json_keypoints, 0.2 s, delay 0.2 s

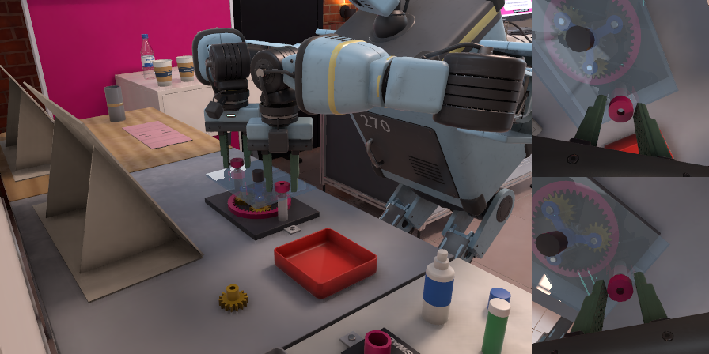R 496 -72 81, 0 0 -100, 77 -63 0, 34. L 493 92 84, 0 0 -100, -78 63 0, 34. Base. Camera 912 724 413, -48 -79 -38, -84 54 -4
{"right": {"points": [496.2, -72.0, 200.8, 475.5, -54.6, 80.9, 517.0, -88.6, 80.8]}, "left": {"points": [493.2, 92.7, 204.4, 472.1, 109.3, 84.4, 514.1, 75.4, 84.5]}, "base": [0.0, 0.0, 0.000]}

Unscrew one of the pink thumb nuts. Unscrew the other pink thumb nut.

{"right": {"points": [495.6, -71.7, 201.5, 497.7, -44.7, 81.5, 493.8, -98.2, 81.4]}, "left": {"points": [493.3, 93.0, 203.9, 495.1, 119.7, 83.9, 491.1, 65.9, 84.0]}, "base": [-0.1, 0.0, 0.000]}
